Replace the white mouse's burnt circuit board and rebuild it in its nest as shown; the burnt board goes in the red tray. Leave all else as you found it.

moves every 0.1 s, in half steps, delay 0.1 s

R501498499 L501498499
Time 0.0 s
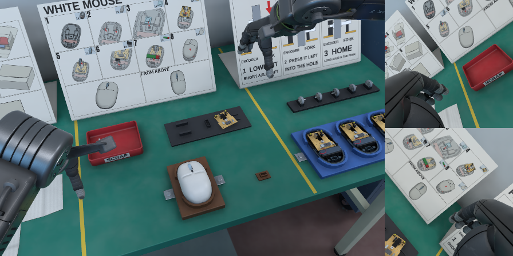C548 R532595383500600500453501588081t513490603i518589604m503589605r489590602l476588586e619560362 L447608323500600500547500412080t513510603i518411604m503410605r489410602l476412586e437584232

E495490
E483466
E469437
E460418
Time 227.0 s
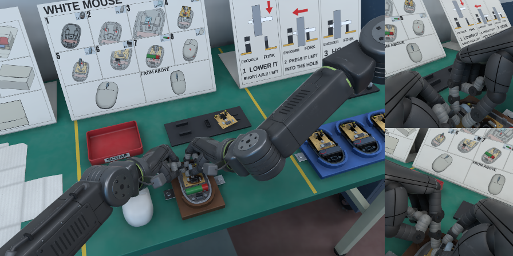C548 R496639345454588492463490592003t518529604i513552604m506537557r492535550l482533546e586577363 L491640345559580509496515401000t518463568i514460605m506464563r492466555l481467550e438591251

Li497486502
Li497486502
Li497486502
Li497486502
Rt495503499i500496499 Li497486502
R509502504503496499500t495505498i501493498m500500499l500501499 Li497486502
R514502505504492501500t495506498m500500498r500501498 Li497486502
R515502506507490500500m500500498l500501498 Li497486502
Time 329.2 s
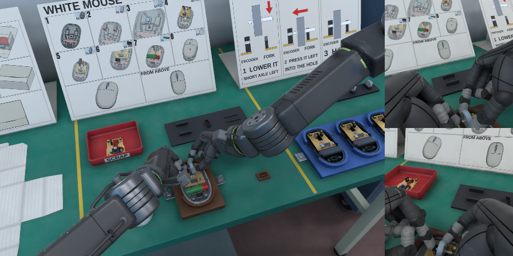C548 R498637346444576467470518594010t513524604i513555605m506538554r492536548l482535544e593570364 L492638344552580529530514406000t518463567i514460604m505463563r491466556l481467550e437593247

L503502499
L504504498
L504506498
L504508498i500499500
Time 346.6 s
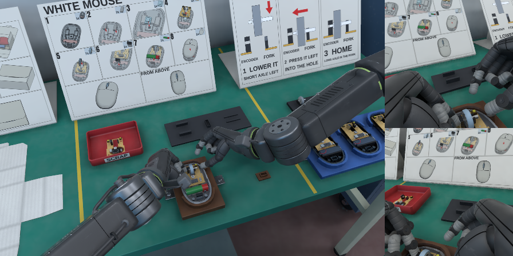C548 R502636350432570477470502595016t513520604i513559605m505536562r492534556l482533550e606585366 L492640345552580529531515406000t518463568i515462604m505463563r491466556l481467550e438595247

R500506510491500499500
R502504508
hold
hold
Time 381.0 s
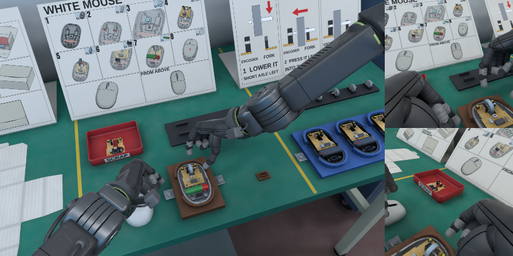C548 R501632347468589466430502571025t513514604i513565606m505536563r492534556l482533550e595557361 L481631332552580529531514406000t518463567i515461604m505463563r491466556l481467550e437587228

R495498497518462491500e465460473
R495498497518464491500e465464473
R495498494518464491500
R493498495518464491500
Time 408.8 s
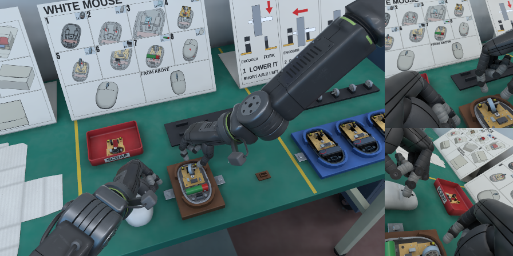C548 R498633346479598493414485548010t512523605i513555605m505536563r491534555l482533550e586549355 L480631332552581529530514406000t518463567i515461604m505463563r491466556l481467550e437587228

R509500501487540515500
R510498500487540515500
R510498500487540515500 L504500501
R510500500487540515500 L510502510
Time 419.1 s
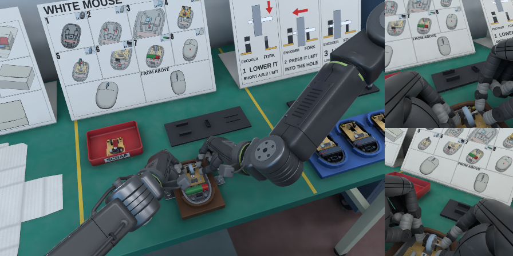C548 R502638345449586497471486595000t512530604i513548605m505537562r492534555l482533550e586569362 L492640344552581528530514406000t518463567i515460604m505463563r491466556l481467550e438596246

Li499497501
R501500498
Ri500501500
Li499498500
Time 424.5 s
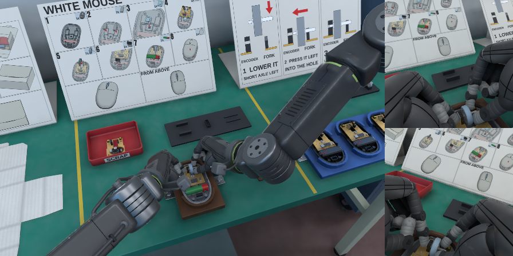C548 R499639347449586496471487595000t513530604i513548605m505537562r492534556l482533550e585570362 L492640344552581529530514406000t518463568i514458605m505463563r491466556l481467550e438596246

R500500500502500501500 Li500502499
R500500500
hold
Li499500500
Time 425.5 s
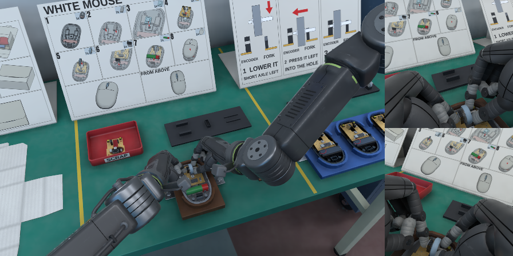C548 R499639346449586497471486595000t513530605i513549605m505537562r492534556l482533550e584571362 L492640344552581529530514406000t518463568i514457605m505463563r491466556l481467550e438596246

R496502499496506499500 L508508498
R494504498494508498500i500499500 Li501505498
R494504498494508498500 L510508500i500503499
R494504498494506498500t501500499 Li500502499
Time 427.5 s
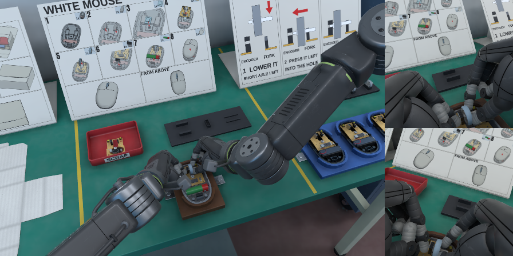C548 R498639346450587496479493598000t511530604i513548605m505537562r492534556l482533550e582571361 L492640344551581529531514406000t518463568i515463603m505463563r491466556l481467550e438596246

R489504498498506499500t504505499i501495499m500500499r500500499l500500499
R489506498498506499500t503503499i500497499m500500497r500500497l501500498 Li502508496
R489506498500506500500t504504499i501496499
R488506496499506502500i501495498m500500497l501500498 L516508499i502507496
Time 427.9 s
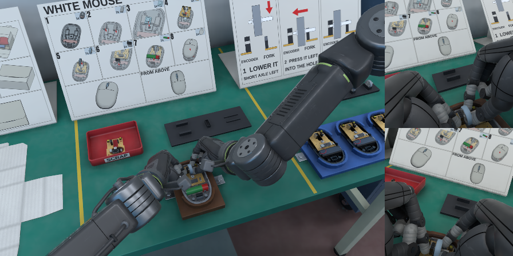C548 R498639346451587496483494598000t509531604i513549605m505537561r492534554l482533549e581571361 L492640344551581529531514406000t518463567i515464603m505463563r491466556l481467550e438596246

Rt504506499i501494498m500500497r500500498l500500498
R487506498499502502500i501493498r500500498l500500498 Li502508496
Rm500500497r500500498l500500498
Rr500500498 Li502509496
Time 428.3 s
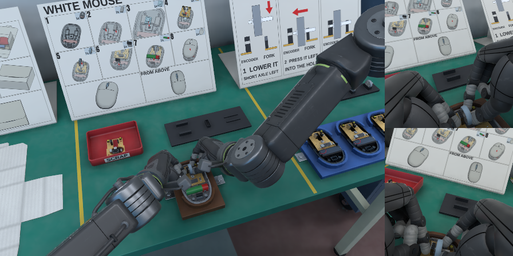C548 R498639346451587497486495599000t508531604i513549605m506537558r492534552l482533547e580571361 L492640344551581529531514406000t518463568i515463603m505463563r491466556l481467550e438596246

Rm500500498r500501498l500501498
hold
Rt505504499i501495498 Li501507496
Rr500501500
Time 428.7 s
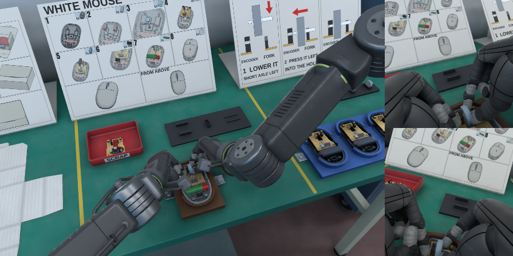C548 R498639346451587497486495599000t508531604i513549605m506537555r492534549l482534544e580571361 L492640344551581529531514406000t518463567i515464603m505463563r491466556l481467550e438596246

Rm500500501l500500501 L518508498i501506497
R489506498t505506499i501493498
Rm500500499l500501500
R489506498498500499500r500500499 Li501500500
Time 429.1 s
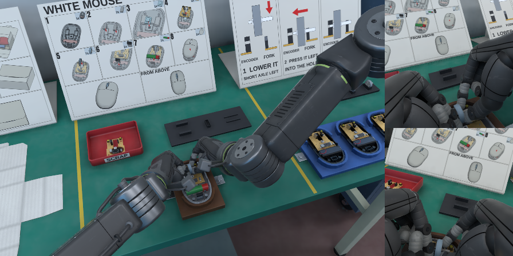C548 R498639346450587497486495599000t508531603i513549605m506537556r492535549l482534545e580572360 L494641344551581528530513406000t518463567i516471600m505463563r491466556l481467550e438596247

R491506499494500498500 Li501501500
R490508500488500496500 Li500499501
R490508500485500497500
R488508499483500496500 Lt500499500i499498501
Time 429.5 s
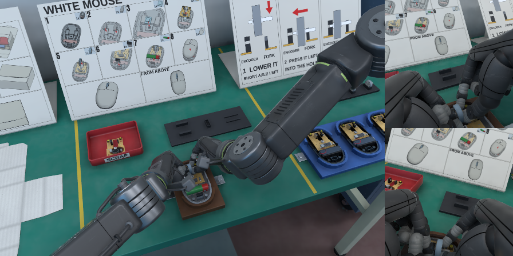C548 R498639346452587494486499599000t508531604i513549605m506537554r492535549l482535544e580571361 L494641344552581528530513406000t518464568i516470600m505463563r491466556l481467550e438596247

R488508499485498497500 Li499497501
R489508498488500496500 Li498495502
R488508496491502499500 Li497494503
R488510496494504498500 Li497494503
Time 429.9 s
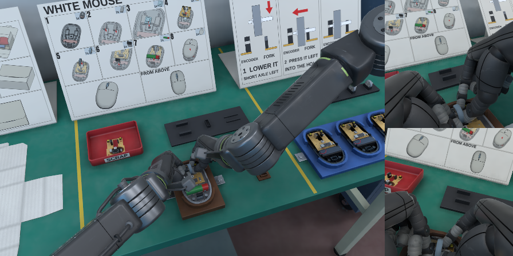C548 R498639346454588487487507599000t508531604i513548605m506537554r492535549l482535544e582571361 L494641344552581528530513406000t518463568i516470600m505463563r491466556l481467550e438596247

R486510495496504499500
R486510495498504499500
R485510494498504499500 Li497493503
R483510496498506499500
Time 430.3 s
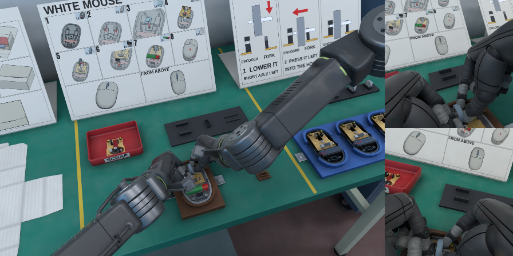C548 R498639346454588487490509599000t508532603i513548605m506537554r492535549l482535544e581572361 L494641344552581528530513406000t518463568i516470600m505463563r491466556l481467550e438596247

R483512496 Li496490504
R483512496500504500500 Li496491503
Li496490504
Li495489504
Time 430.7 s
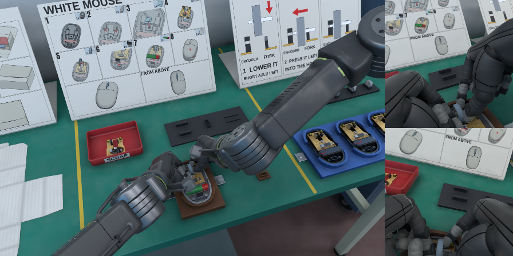C548 R498639346454588488493510599000t507532603i513548605m506537554r492535549l482535544e580572361 L494641343552581528530513406000t518463568i516469600m505463563r491466556l481467550e438596247

hold
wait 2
R481512496497500501500 L498506503i496490504
R481514496497502501500 Li496491504
R481514496499504502500 L497506501
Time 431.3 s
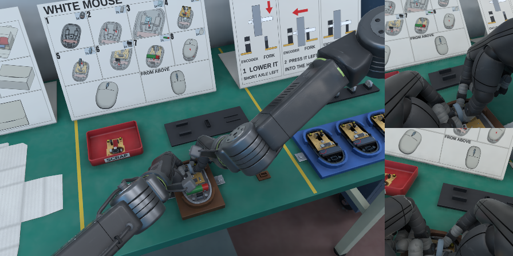C548 R497639346454588488494510599000t507532603i513549605m506537554r492535549l482535544e580572361 L494641343552581528530514406000t518463568i516468600m505463563r491466556l481467550e438596246

R479514495 L496506499i496491504
R478514497500504500500
R478514497500504500500 L494506501i496492503
R476514496500504500500
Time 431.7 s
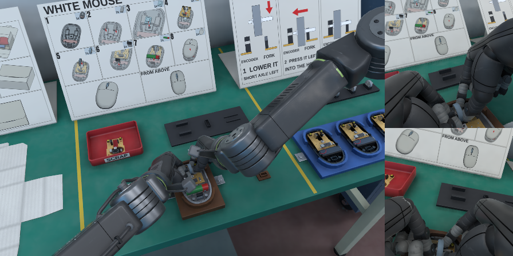C548 R497639346454588490496510599000t506532603i513549605m506537554r492535549l482535544e579572360 L494641343551581528530514406000t518463568i516468601m505463563r491466556l481467550e438596246

R476514496499504502500
R473514496499504502500 Li497493503
Li497494503
hold
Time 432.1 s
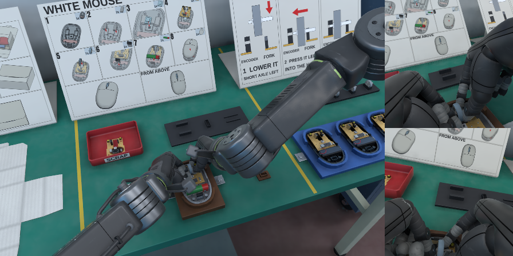C548 R497639346454588491500510599000t506533603i513549605m506537554r492535549l482535544e578572360 L494641343551581528530514406000t518463568i516467600m505463563r491466556l481467550e438596246

Li497495503
L494508501
hold
L494508501i498495502
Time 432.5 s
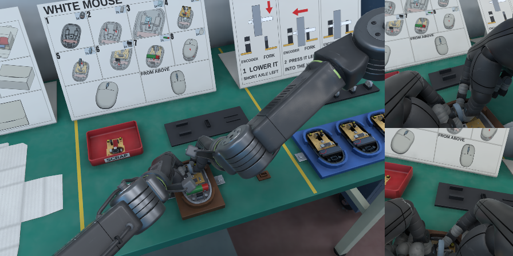C548 R497639346454588491500510599000t505533603i513549605m506537554r492535549l482535544e578572360 L494641343551581528530514406000t518463568i516468601m505463563r491466556l481467550e438596246

hold
Li498494502
Li497493503
Li497492503
hold
R475514497499496502500 Li496491503
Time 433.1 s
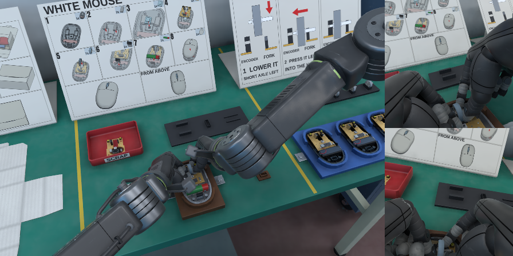C548 R497639346454588491500510599000t505533603i513549605m506537554r492535549l482535544e577572360 L494641343551581528530514406000t518463568i516467601m505463563r491466556l481467550e438596246

R480514498499492502500e496500499
R481514499499488502500
R484514499502484501500 Li497492503
R486512500502484501500 Li497493503
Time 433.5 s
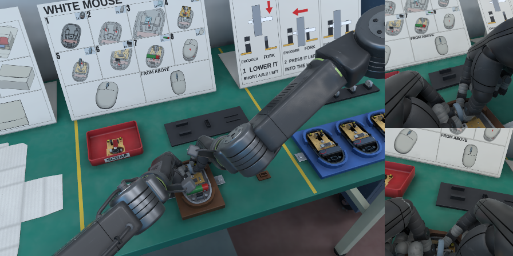C548 R497639346454588489496510599000t506532603i513549605m506537554r492535549l482535544e578571360 L494641343552581528530514406000t518463568i516467601m505463563r491466556l481467550e438596246

R487512498500484500500
R488512499499486502500 Li497494503
R491510499499486502500
R491510499500486500500
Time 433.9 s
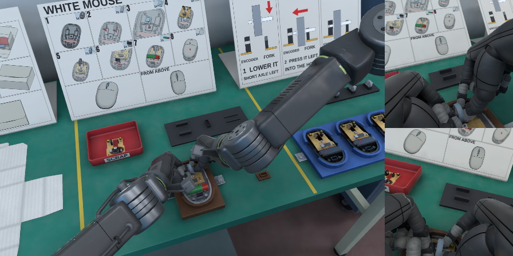C548 R498639346455588485488510599000t508532603i513549605m506537554r492535549l482535544e581571361 L494641343552581528530513406000t518463568i516467601m505463563r491466556l481467550e438596246

R494508498500486500500 Li497494503
R495508497500486500500
R497506498500486500500
hold
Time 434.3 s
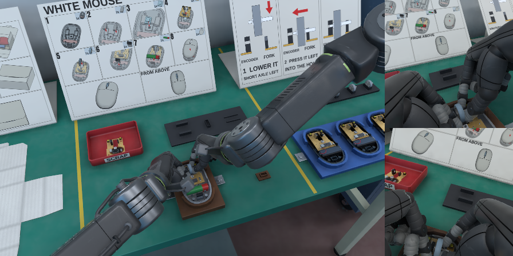C548 R498639347456588482481510598000t510531604i513548605m506537554r492535549l482535544e583570362 L494641343552581528530513406000t518463568i516468601m505463563r491466556l481467550e438596246

Li497492503
Li496491503
Li496490503
Li496490504
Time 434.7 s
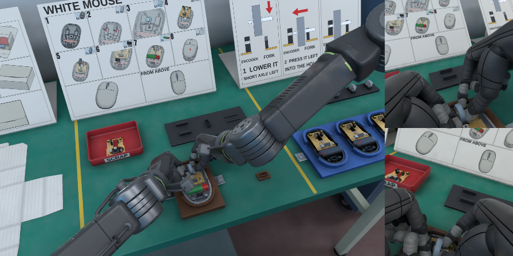C548 R498639347456588481478510597000t510531604i513548605m506537554r492535549l482535544e584570362 L494641343552581528530513406000t518463568i516468601m505463563r491466556l481467550e438596246

Li496490504
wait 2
Li496489504
R497506498t502506498i501494498
R498506499500496500500
R500504500500494500500
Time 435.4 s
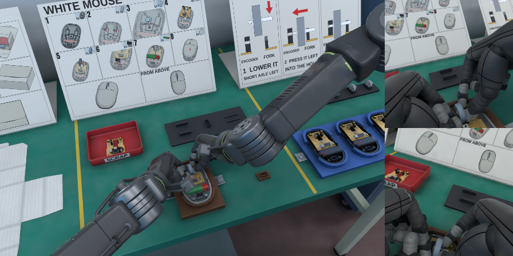C548 R498639347456588481478510597000t510531604i513548605m506537554r492535549l482535544e585570362 L494641343552581528530513406000t518463568i516467601m505463563r491466556l481467550e438596246

R501504498500494500500
R503504499498494499500
R502504501498494499500
R502504501498494499500t500506498l500500499 Li496490504
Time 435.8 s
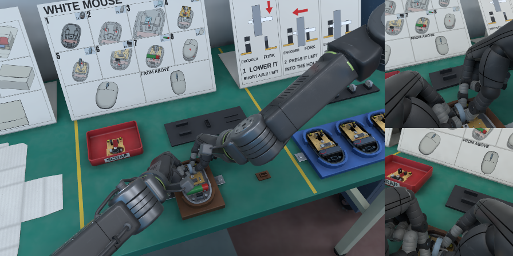C548 R498639347457588480474510596000t511531604i514548605m506537554r492535549l482535544e586570362 L494641343552581528530513406000t518463568i516467601m505463563r491466556l481467550e438596246

R502502501500494500500
hold
R503502499500496500500
hold
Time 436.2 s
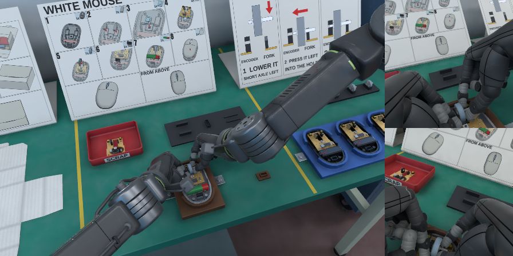C548 R498639347457588478471510595000t511531604i514548605m506537554r492535548l482535544e587570363 L494641343552581528530513406000t518463568i516467601m505463563r491466556l481467550e438596246

hold
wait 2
Rt500503499i501497499
Rt501500500i500499500
R503502499500500500500t500499500i500501500 Li496489504
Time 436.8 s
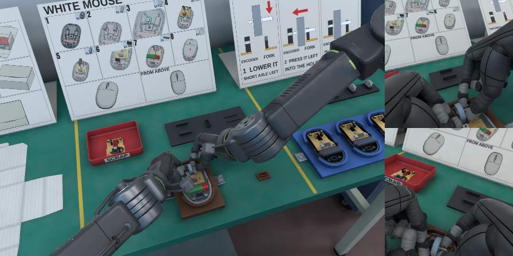C548 R498639347458588478471510595000t511531604i514548605m506537554r492535548l482535543e587570363 L494641343552581528530513406000t518463568i516467601m505463563r491466556l481467550e438596246

R503500499504500501500t500499500
R503498499508500503500
R503496499511500502500
R503494499512500504500i499501500
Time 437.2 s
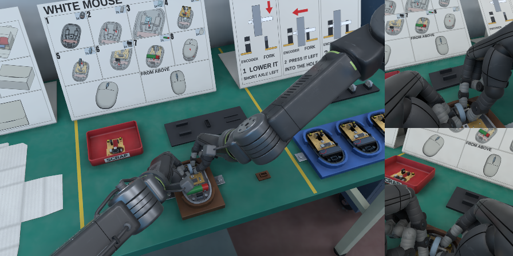C548 R499639347457588480471507595001t511529604i514549605m506537554r492535548l482535543e587570363 L494641343552581528530513406000t518463568i516467601m505463563r491466556l481467550e438596246

R504494501512500504500
R504496498509500504500
Ri500501500 Li496490504
R501498498t500499500m500500502r500500501l500500501
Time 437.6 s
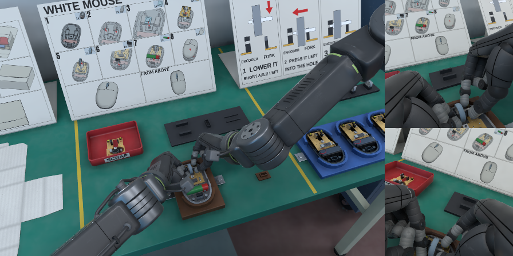C548 R499638347455588486470500596001t511529604i513549605m506537554r492535548l482535543e587570363 L494641343552581528530513406000t518463568i516467601m505463563r491466556l481467550e438596246

Rt501499500m500500504r500500503l500500502
Rt501499500i499501500r500499503l501498504
R500500500t501499501m500500503r500500502l500499503
Ri500501501m500501503r500500502l500500502
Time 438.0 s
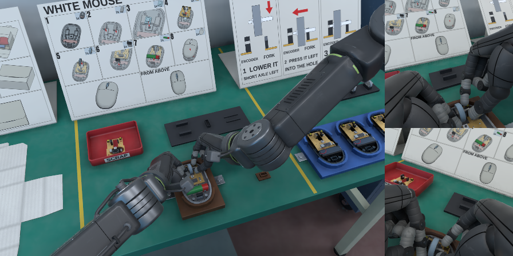C548 R499638347455588486470500596003t512528604i513550605m506537558r492534551l482534547e587570363 L494641343552581528530513406000t518463568i516467601m505463563r491466556l481467550e438596246

Rt501499500m500500502l500500501
Rm499500502r500500502l500500501
Rr500499503l501499502
R499502502m500500501
Rm500500501
